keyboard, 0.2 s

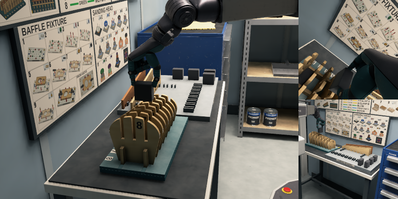R -30 290 894, 0 100 0, -96 0 28, 26, tips 14 13 122, 14 76 123, 7 32 70, -8 29 64, -17 31 56. Base. Camera 518, -1 36 93, 100 4 0

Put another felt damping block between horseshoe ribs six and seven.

> a6 r1 s23 x15
